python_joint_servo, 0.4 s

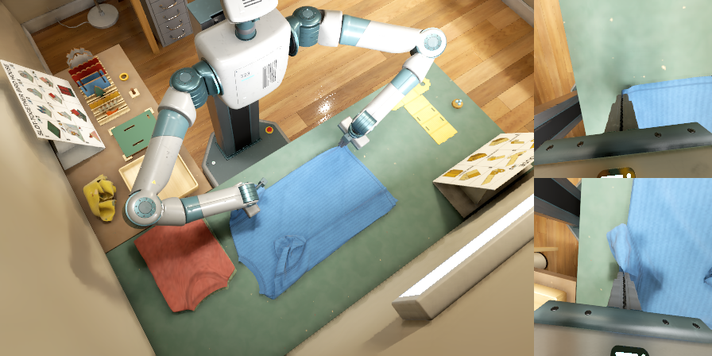R joints 94 51 -121 128 85 -69 -16, 404 -259 51, -18 0 -98, 98 3 -18, 2. L joints 94 49 -121 128 -95 69 -8, 404 248 45, -18 0 -98, 98 8 -18, 2. Torso joints 725. Base. Camera 794 -418 1452, -29 20 -94, 55 83 1
right.servo_j([1.648, 0.893, -2.110, 2.241, 1.484, -1.203, -0.278])
right.gripper.move(0.002)
left.servo_j([1.633, 0.858, -2.108, 2.236, -1.666, 1.200, -0.133])
left.gripper.move(0.002)
torso.move(0.725)
base.move(0.000, 0.000, 0.000)

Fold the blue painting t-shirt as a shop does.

right.servo_j([1.656, 0.813, -2.064, 1.997, 1.769, -1.295, -0.517])
left.servo_j([1.647, 0.802, -2.081, 2.006, -1.386, 1.274, -0.385])
left.gripper.move(0.001)
torso.move(0.728)
